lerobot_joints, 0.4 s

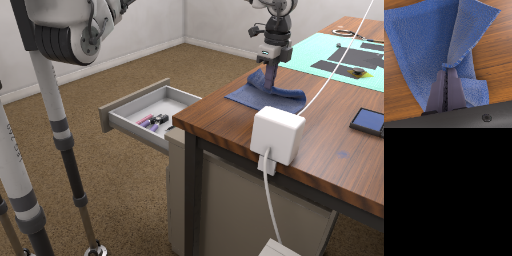R joints -61 109 99 99 -107 -79 -168, 748 112 803, 1 1 -100, 73 68 1, 3. Torso joints 495. Camera 418 -675 1158, 11 84 -53, 99 -12 2
{"j1.pos": -61.4, "j2.pos": 108.6, "j3.pos": 98.8, "j4.pos": 99.1, "j5.pos": -106.8, "j6.pos": -78.8, "j7.pos": -167.7, "grip.pos": 3, "t1.pos": 495.2}

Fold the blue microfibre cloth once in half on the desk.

{"j1.pos": -59.8, "j2.pos": 121.2, "j3.pos": 108.6, "j4.pos": 110.6, "j5.pos": -115.6, "j6.pos": -64.0, "j7.pos": -172.7, "grip.pos": 0, "t1.pos": 495.6}
